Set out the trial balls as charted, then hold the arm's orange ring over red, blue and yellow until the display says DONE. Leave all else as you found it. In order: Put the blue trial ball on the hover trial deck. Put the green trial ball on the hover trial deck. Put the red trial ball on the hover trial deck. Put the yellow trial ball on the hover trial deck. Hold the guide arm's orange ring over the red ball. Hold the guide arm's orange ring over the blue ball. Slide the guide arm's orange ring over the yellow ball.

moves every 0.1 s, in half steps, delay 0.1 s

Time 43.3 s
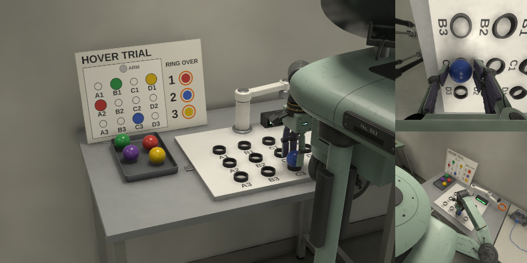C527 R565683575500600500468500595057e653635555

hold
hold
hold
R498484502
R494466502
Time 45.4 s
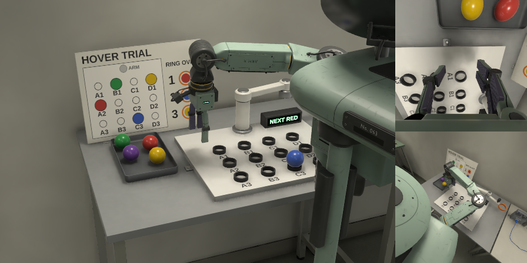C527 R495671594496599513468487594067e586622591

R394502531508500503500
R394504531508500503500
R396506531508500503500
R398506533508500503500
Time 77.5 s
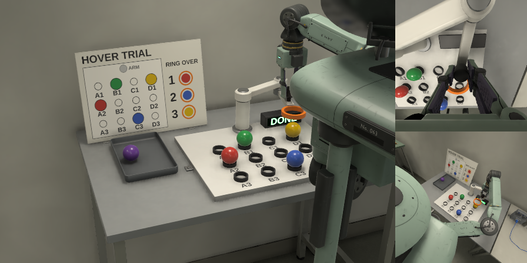C527 R570658637500600500596500529027e630625575

hold
R500500500500500500520
hold
hold
hold
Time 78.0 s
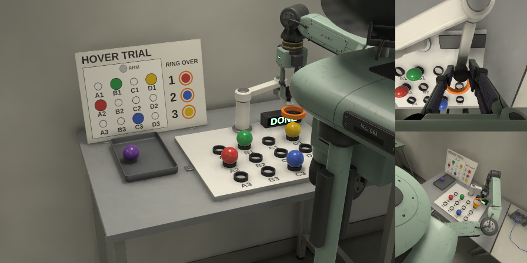C527 R570658638500600500596500529036e630625575

hold
hold
R500492500500500500506
R500476500
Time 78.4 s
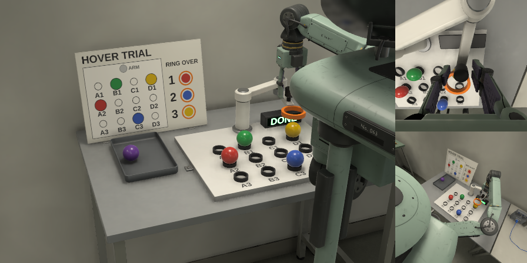C527 R570658637500600500596500529047e630625575

R500454498500500500537
R500432496
R499424482
R501428462
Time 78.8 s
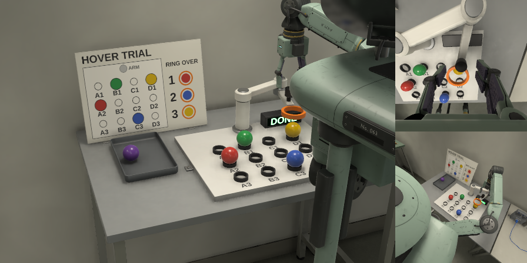C527 R570647637499600500596501529068e628620575

R504442442
R505458431
R504470440
R501478456
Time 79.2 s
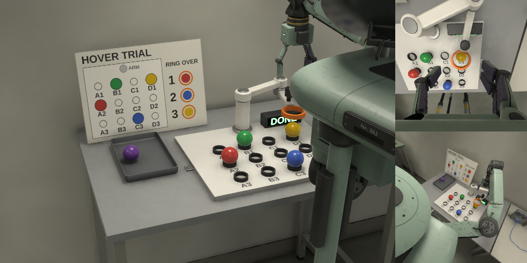C527 R571636625500600501596500529085e630614569

R500486474
hold
hold
hold
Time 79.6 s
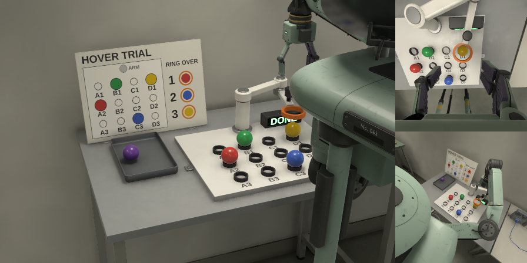C527 R571633620500600500596500529085e632612566

hold
hold
hold
hold
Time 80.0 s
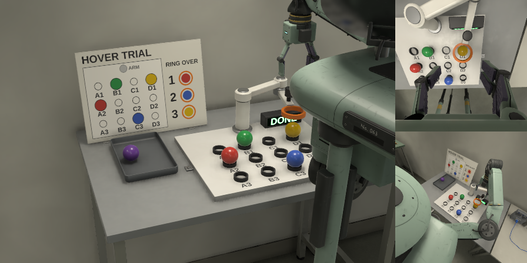C527 R571634620500600500596500529085e632612566

hold
hold
hold
hold
